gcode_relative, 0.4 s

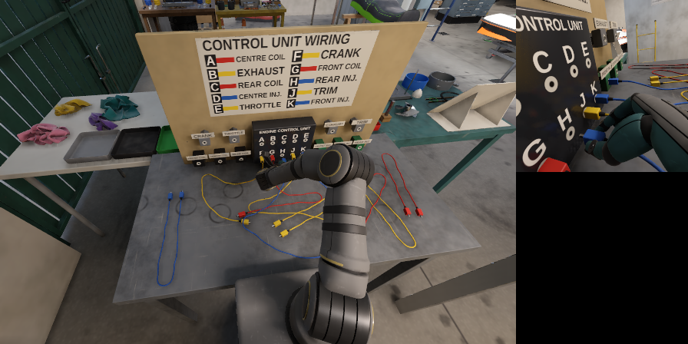R 615 -51 61, 82 -1 -57, 0 -100 0, 3, tips 13 28 104, 13 50 105, 6 38 53. Base. Head -8 49. Camera 17 148 707, 65 -9 -75, -14 -99 0

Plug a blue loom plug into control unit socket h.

G91 G1 X10.5 Y-1.2 Z2.2 A0.4 B3.6 C0.0 S0.0
M100 (thumb) 0.5 -1.6 0.8
M100 (index) -0.9 2.5 1.1
